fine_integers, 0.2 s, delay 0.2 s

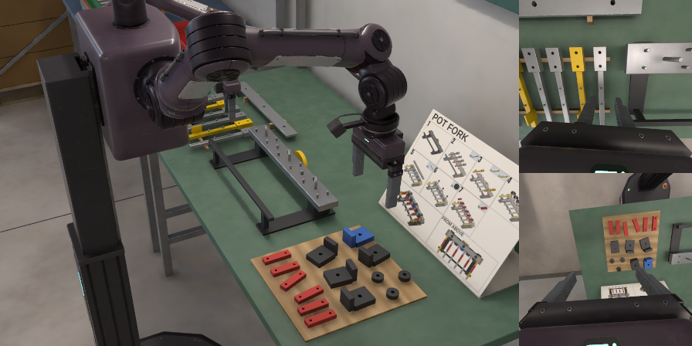R 383 -475 365, 0 0 -100, 0 100 0, 110. L 405 381 112, -1 0 -100, -9 -100 0, 34. Base. Camera -221 -1352 1084, 32 77 -55, 92 -40 -3
38317,-47490,36478,-9,-31395,-22,11000,40454,38139,11193,31368,-1433,-188,3360,0,0,0

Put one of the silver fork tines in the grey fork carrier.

38335,-47532,36493,-10,-31406,-16,11000,40958,39711,7025,31448,301,-131,3360,-4,8,-1
